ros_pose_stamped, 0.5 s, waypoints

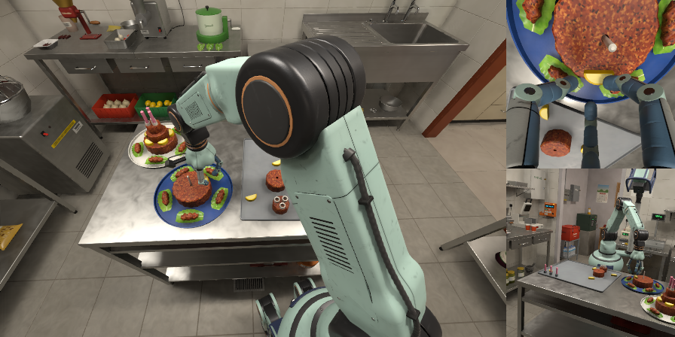R 479 200 950, 0 0 -100, 94 -35 0, 36, tips 0 -26 147, 23 13 146, -22 13 146. Base. Head -20 52. Camera 45 185 1497, 59 -21 -78, -34 -94 0
pose: {position: {x: 0.4786, y: 0.1999, z: 0.9501}, orientation: {x: -0.821, y: -0.571, z: -0.001, w: 0.000}}
gripper: {position: 0.0362}
thumb: {thumb_x: 0.0000, thumb_y: -0.0263, thumb_z: 0.1467}
index: {index_x: 0.0228, index_y: 0.0130, index_z: 0.1464}
middle: {middle_x: -0.0222, middle_y: 0.0130, middle_z: 0.1463}
base: {forward: 0.0000, left: 0.0000, turn_left: 0.000}
head: {pan: -0.342, tilt: 0.899}

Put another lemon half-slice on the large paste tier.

pose: {position: {x: 0.3855, y: 0.0628, z: 0.9120}, orientation: {x: -0.883, y: -0.469, z: -0.001, w: 0.001}}
gripper: {position: 0.0368}
thumb: {thumb_x: 0.0000, thumb_y: -0.0259, thumb_z: 0.1468}
index: {index_x: 0.0228, index_y: 0.0131, index_z: 0.1465}
middle: {middle_x: -0.0223, middle_y: 0.0131, middle_z: 0.1462}
base: {forward: -0.0001, left: 0.0002, turn_left: 0.000}
